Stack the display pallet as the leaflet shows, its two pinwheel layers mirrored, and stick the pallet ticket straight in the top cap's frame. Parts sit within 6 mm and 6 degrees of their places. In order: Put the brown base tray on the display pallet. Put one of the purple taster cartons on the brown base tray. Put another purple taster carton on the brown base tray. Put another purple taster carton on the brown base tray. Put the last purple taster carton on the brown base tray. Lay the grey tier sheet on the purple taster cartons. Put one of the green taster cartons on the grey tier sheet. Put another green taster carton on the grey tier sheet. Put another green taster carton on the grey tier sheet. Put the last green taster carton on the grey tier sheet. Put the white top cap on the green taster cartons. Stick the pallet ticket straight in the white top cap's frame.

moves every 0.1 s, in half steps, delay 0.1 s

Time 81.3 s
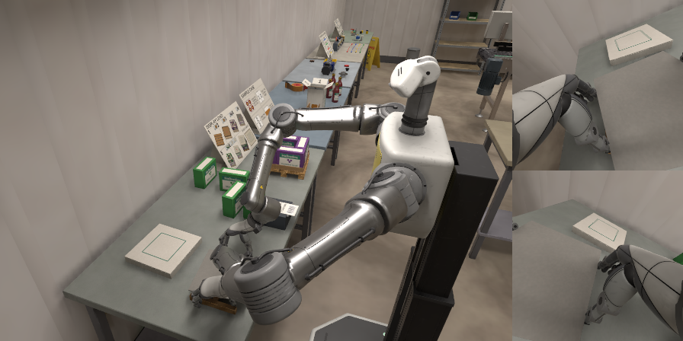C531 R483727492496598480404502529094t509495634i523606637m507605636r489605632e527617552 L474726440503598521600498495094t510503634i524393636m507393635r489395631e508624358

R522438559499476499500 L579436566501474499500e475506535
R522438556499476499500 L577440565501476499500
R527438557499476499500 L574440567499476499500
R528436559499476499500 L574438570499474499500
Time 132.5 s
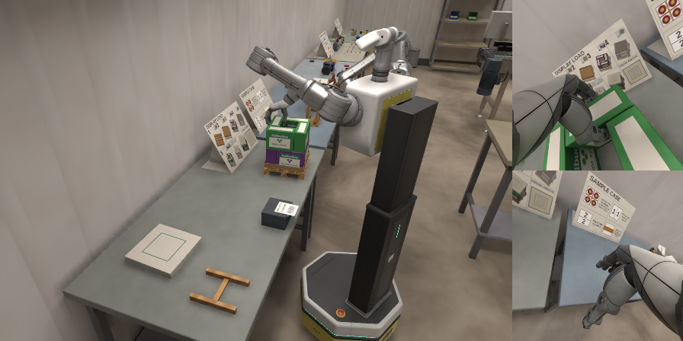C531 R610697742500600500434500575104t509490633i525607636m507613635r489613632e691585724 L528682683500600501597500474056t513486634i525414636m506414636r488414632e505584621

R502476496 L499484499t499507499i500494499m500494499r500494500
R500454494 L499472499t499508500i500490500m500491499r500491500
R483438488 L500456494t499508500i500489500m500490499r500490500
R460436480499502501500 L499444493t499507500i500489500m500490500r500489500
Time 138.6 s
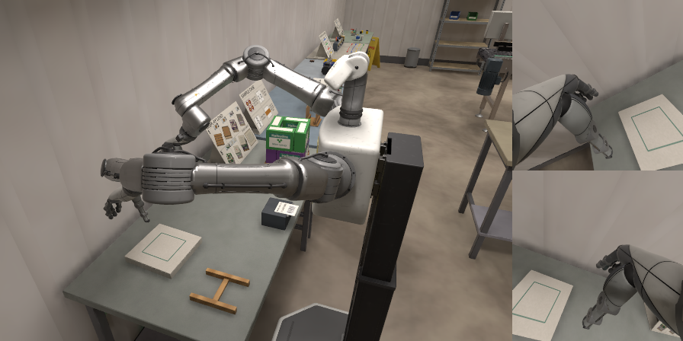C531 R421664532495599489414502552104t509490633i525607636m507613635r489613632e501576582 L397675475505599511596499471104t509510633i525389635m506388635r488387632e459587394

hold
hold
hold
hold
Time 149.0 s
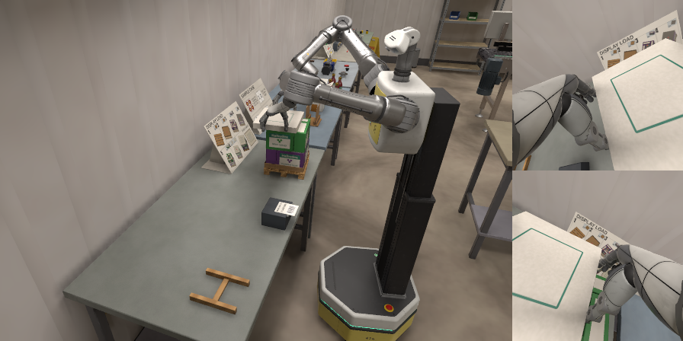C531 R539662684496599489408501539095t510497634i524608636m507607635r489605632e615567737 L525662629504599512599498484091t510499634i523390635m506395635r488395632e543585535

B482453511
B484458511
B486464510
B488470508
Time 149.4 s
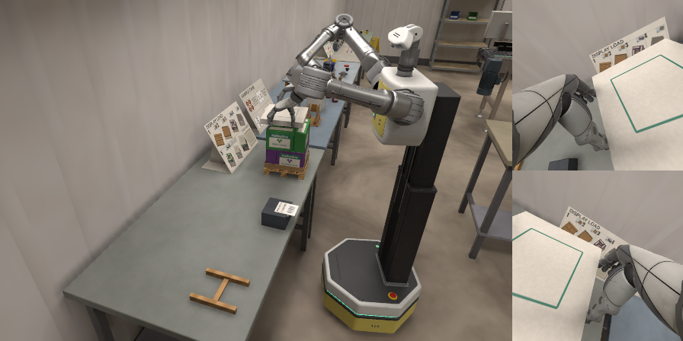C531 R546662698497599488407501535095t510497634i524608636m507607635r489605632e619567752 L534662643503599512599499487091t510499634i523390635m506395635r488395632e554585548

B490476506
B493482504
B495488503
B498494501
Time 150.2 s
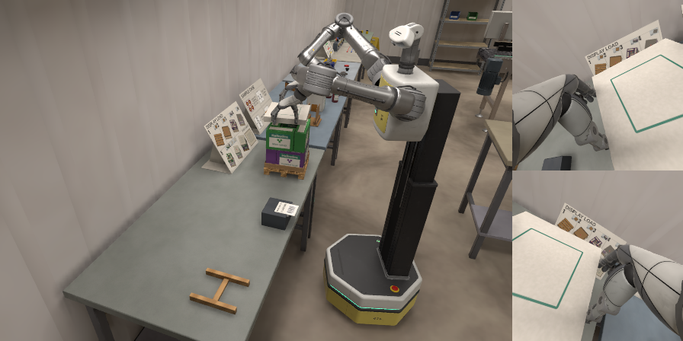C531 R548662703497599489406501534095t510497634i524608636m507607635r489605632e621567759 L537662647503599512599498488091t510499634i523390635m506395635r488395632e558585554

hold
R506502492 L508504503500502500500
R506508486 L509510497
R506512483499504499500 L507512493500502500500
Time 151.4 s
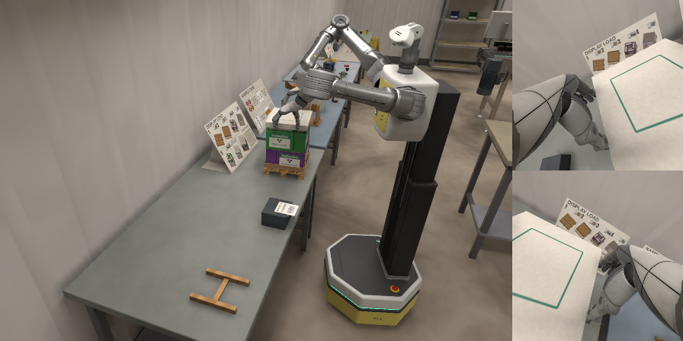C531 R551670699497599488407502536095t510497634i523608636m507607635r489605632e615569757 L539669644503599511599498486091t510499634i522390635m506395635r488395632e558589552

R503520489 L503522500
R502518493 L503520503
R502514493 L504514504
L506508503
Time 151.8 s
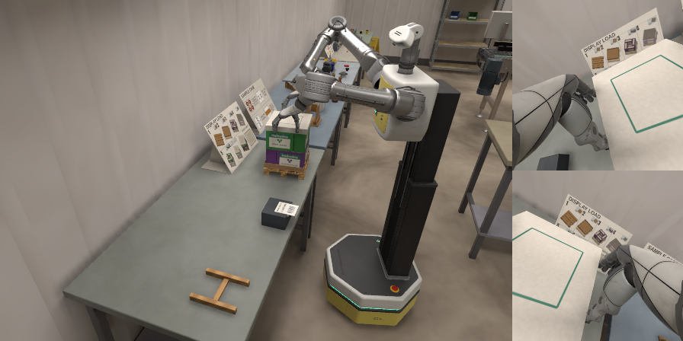C531 R551674699497599488407502537095t510497634i523608636m507607635r489605632e612571757 L538674643503599511599498485091t510500634i523390635m506395635r488395632e557591552

hold
hold
hold
R502506493r500501500 L506506503i502501501m500501500
R500516494t500499500i501500500m500501500r500503500 L506516503t499503500m500499500r500499500
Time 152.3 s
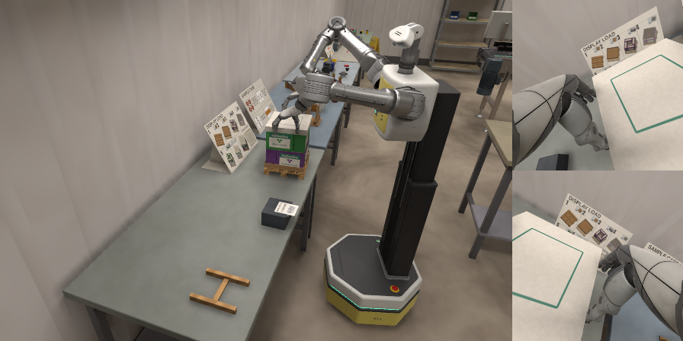C531 R551674699497599488407502537095t510497634i523608636m507607635r489605632e611572757 L539674643503599511599498485091t510499634i523390635m506395635r488395632e557592552

R502518496t499496500i501501500m500503500r500505500e479506489 L504520502t499505500i502502500m500497500r500498500
R501512499t499496500i501502500r500505500 L504516499t499505500i502502500r500497500
R503498500t499496499i502502500 L503500494t499505499i503501499
R507480504i502502500 L503482489i503499498
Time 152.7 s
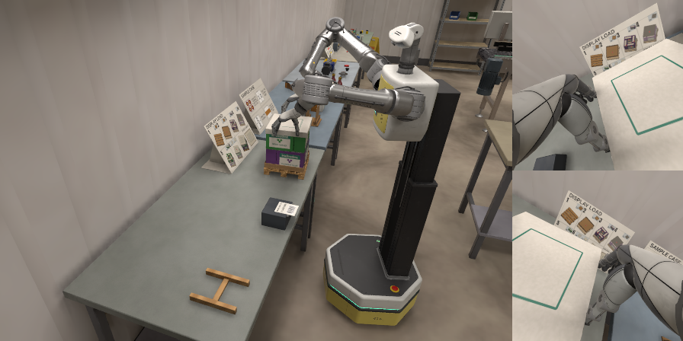C531 R551678699497599488407502537101t509493634i524610636m507610635r489610632e610573756 L538678643503599512599498486095t510505634i523394637m506393635r488392632e556594553

R507458504500502500500 L503458489t500501500i502496499
R507444502t500506501i500496501m500498500 L503444492t500498500i500495498
R507446499t500501500i500501500m500501500 L502446496t500499500i500499499
R504460499m500501500 L500462494i500502500
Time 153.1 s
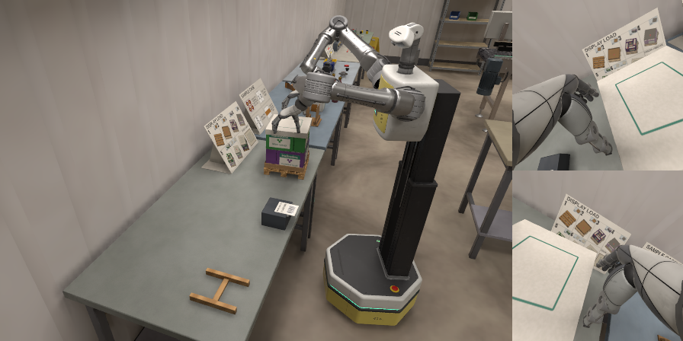C531 R552668700497599488407502537096t509495634i525606637m507609635r489611632e617569758 L539668642503599512599498486097t510505634i525391635m506393635r488392632e558588550

R501478499m500501500 L500480494
hold
Rt500499500
hold
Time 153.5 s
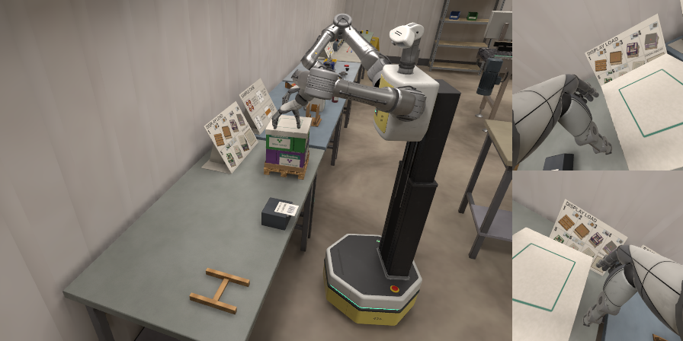C531 R552666700497599487407502537101t509493633i525609636m507610635r489611632e619568759 L538666641503599511599498486097t509505634i525392636m506393635r488392632e559587549

hold
hold
hold
R503498494
L502500496
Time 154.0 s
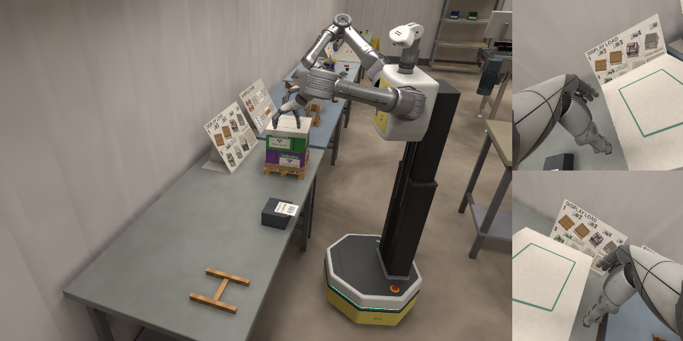C531 R552666700497599487407502537101t509492634i525609636m507610635r489611632e619568759 L538666641503599511599498486097t509505634i525392636m506393635r488392632e559587549

hold
hold
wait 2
Lt500501500i500499500m500499500r500508500
L503498497t500503500i500497500m500497500r499539492
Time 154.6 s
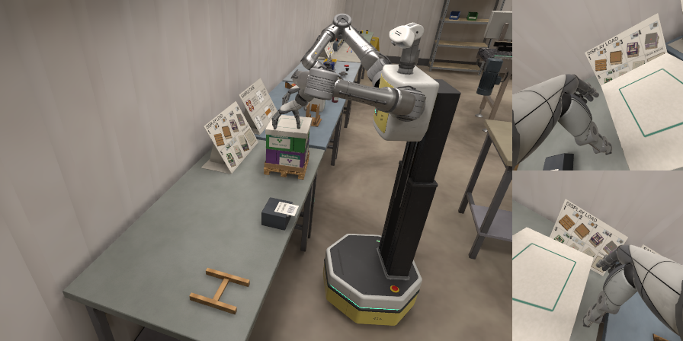C531 R552666700497599487407502537101t509492634i525609636m507610635r489611632e619568759 L538666641503599511599498486097t509506634i525392635m506392635r488393632e559587549

Lt499504500i500496500m500496500r500560468
Lt499503499m501496500r501553449
Li500499500r502526450
hold
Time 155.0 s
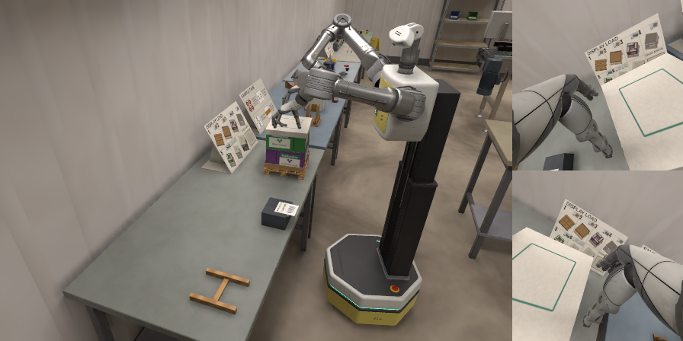C531 R552666700497599487407502537101t509492634i525609636m507610635r489611632e619568759 L538666641503599511599498486104t509509633i525389635m507388635r489457583e559587549

Lt500501500m500499500r500499490
Lr500499497
R501488499 L503502492500496500500t501493501i500504500m500503500
R501472499 L506506483499488496500t502489501i500507501m500507500
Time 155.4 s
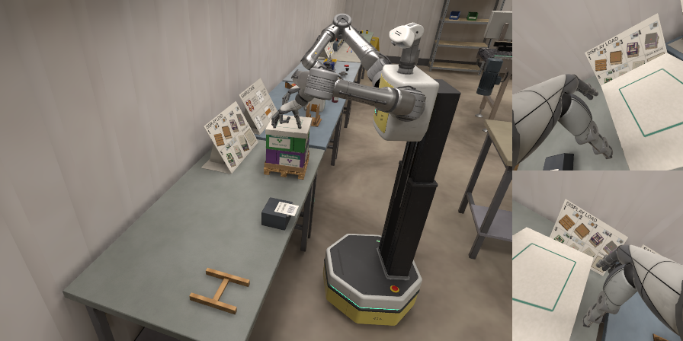C531 R552665700497599487407502537101t509492634i525609636m507610635r489611632e619568759 L538666641503599511599498487104t509509633i525389635m507388635r489456572e559587549

R503456497500504500500e514482495 L508512471499476490500t502487500i500510500m500510500
R507446493500512500500 L510518455499466487500t502490500i500510500m500511500
R513458485501526499500 L509522442501456483500t502490500i500510500m500511500
R525484474503544500500 L509526434502450482500t502490500i501510500m500511500
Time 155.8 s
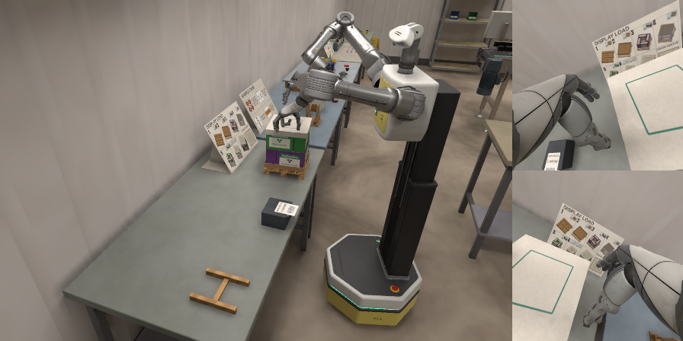C531 R553656699496599487411502546101t509492634i525609636m507610635r489611632e621564757 L540670633509599513599489509076t511494634i525402636m507401635r489456572e559589546

R533508468504554499500 L508530432503448480500t502489500i501511500m500511500
R538516467504558499500e415474424 L506532431505448479500t502489500i500511500m500511500
R539518469503560497500e415478418 L505532432505448479500t502490500i500511500m500511500
R539518469503560497500 L503530434506446480500t501491500i500511500m500511500
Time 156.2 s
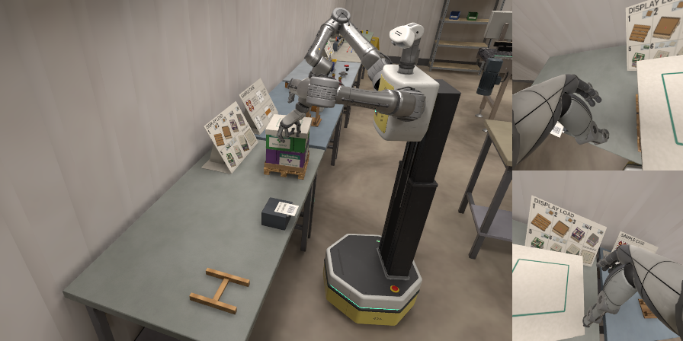C531 R559658694492599491432501573101t509492634i525609636m507610635r489611632e607558744 L541675621517596520589476540053t513482634i526414636m507413635r489456572e560594538

R541518467503560497500 L505530432510446482500t501492500i500511500m500511500
R542520469502560496500 L506528431512448483500t501492501i500511500m500511500e519524438
R541520467502558496500 L508528427513448485500t501492501i500506500m500505500
R538518467502558496500 L509526428515448486500t500497500i500504500m500505500
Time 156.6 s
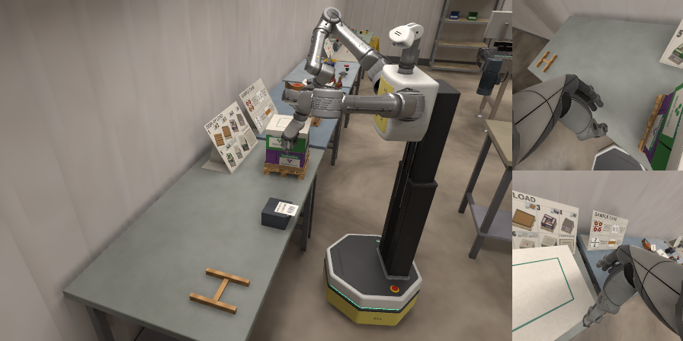C531 R567662688491600495469502595101t509492634i525609636m507610635r489611632e592559729 L542682608518592535564462567029t515472634i526428636m507427636r489456572e564599525

R536516469502560496500e454518445 L511530430516448488500m500501500
R538514470502560496500 L510532432517448489500t500496498i499504499m500504499r500500499
R538516473499560496500 L512536434519446491500t500498500i500501500m500501500
R535518473499560496500 L513534435520446492500m500501500
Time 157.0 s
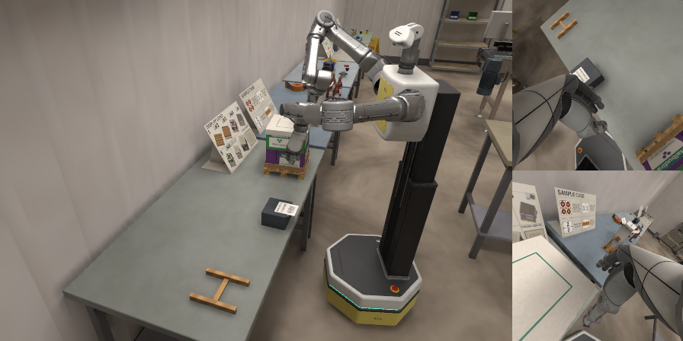C531 R574665682492600500510500599101t509492634i525609636m507610635r489611632e584562719 L543688594509585551532449580021t516468634i525431635m507430635r489456571e572605510

R536522474499560496500 L513534435520448495500
R538522473499558496500e475528485 L513532432521448496500
R539522471497558497500e480528491 L513530430520448498500
R538520470497560497500e483528497 L515528431521448499500e564508442
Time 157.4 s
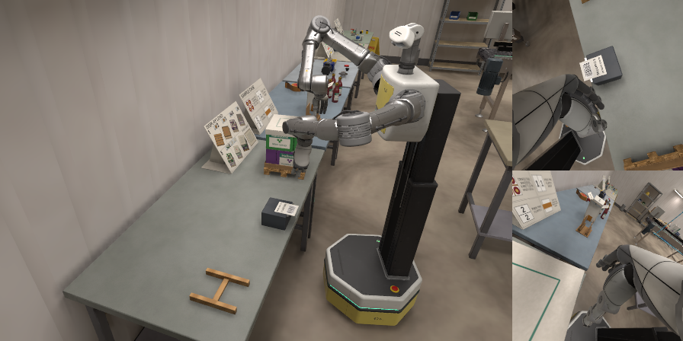C531 R582670676495600503555500584101t509492634i525609636m507610635r489611632e579567716 L544696579487576564495435576021t515468634i526431636m507430635r489456571e585610496

R538518470497560497500 L516530435521448502500
R535518473497560497500 L515530437521448505500
R536520474496560498500 L515532437520448506500
R535520476496560498500 L516532438520448509500
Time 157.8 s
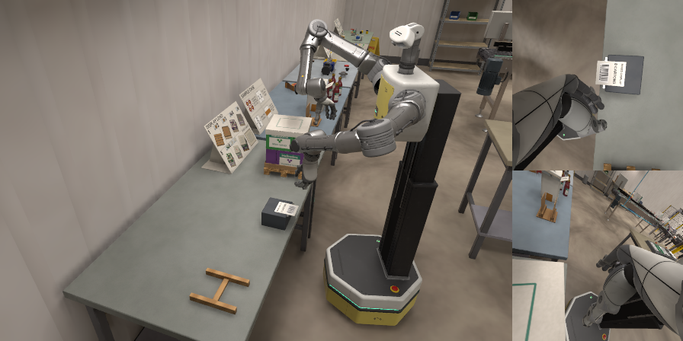C531 R588673670497600504582500558101t509492634i525609636m507610635r489611632e577573718 L546701566464566566474425561021t515468634i526431636m507430635r489456571e599611485

R538520476494560497500 L516530441518446510500
R538518473494560497500e503522530 L516530441517446512500
R539526474496560498500 L516530441515448513500
R539542477496558498500 L517532443515448513500
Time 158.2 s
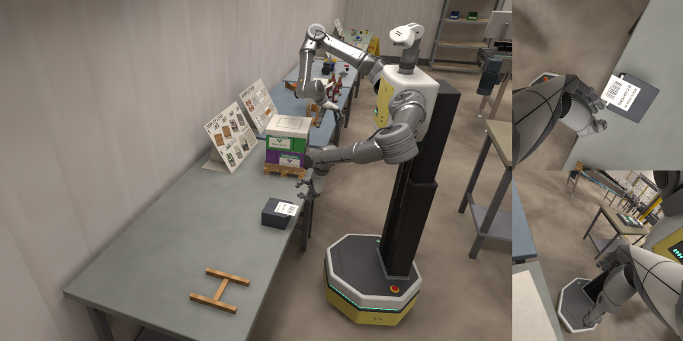C531 R597678664499600502599500514101t509492634i525609636m507610635r489611632e577577723 L547708551432553552460415535021t515468634i526431636m507430635r489456571e610612479

R533560483496548498500 L516538450514450515500
R524574488496532498500 L510552458510456513500
R513574493497518500500 L506556472507470510500
R506558497 L503550486501484504500e490538504
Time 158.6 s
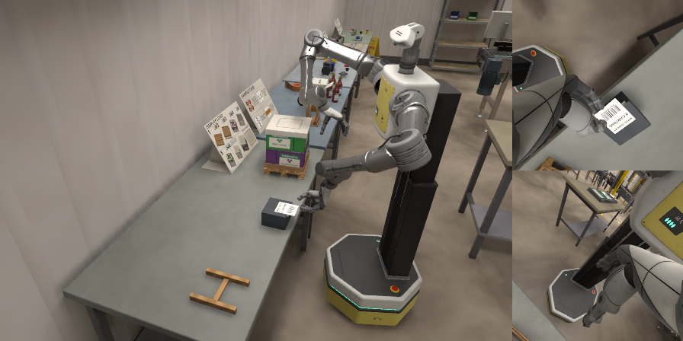C531 R601690661500600501599500490101t509492634i525609636m507610635r489611632e574588725 L549717542416543534461410517021t515468634i526431636m507430635r489456571e615619477

R503534500 L503532497499494501500
R504516502
L504500502
L503498503
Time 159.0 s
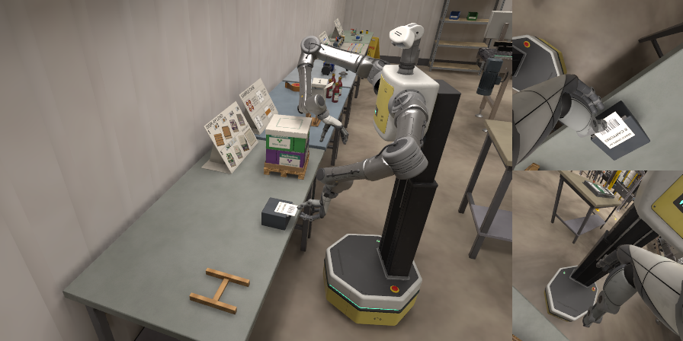C531 R601696660500600500599500488101t509492634i525609636m507610635r489611632e573591724 L549722541414542531461409515021t515468634i526431636m507430635r489456571e614622477

hold
hold
hold
R500500506 L500498506
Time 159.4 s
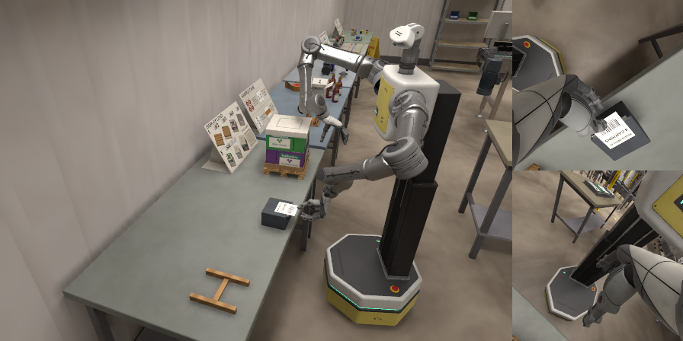C531 R601696660500600500599500488101t509492634i525609636m507610635r489611632e573591724 L549722541414542531461409515021t515468634i526431636m507430635r489456571e614622477

hold
hold
hold
L497504511
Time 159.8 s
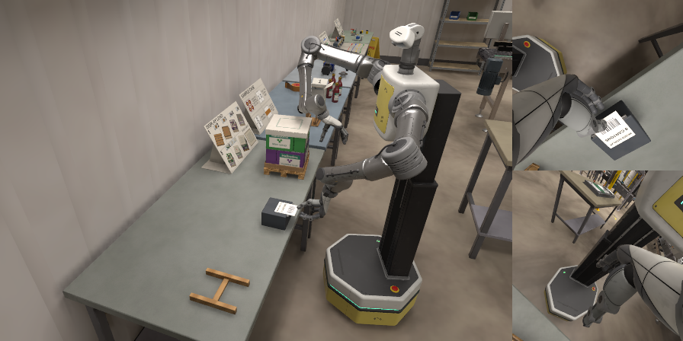C531 R601696661500600500599500488101t509492634i525609636m507610635r489611632e573591724 L548722541414542531461409515021t515468634i526431636m507430635r489456571e613622477

L491508520501498499500
L484506521
L478502515
L477500511
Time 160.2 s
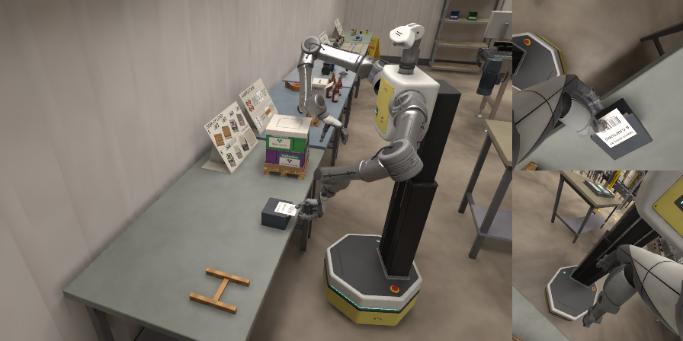C531 R601696661500600500599500488101t509492634i525609636m507610635r489611632e573591724 L546724544414542530460409514021t515468634i526431636m507430635r489456571e610625479

L481498509
L491498508
hold
hold
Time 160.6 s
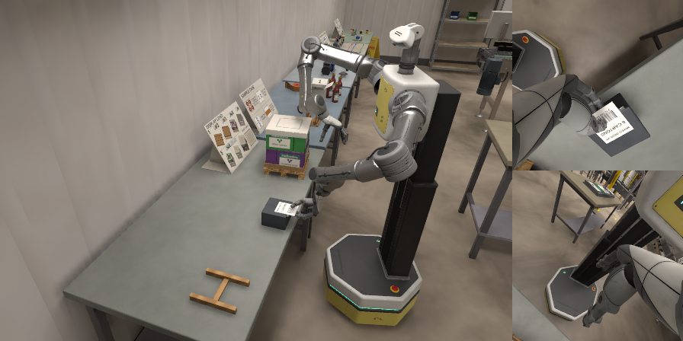C531 R601696661500600500599500488101t509492634i525609636m507610635r489611632e573591724 L542724546414542530460409514021t515468634i526431636m507430635r489456571e608626480

hold
hold
hold
L503498500
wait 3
Rt501504500i500500499m500497500r500498500 L500498503t501496500i500504500m500504500
Rt501507500i500497499m500493500r500494500 Lt501495500i500506500m500505500
Rt502510500i500494499m500490500r500491500 L500496503t501495500i500506500m500505500
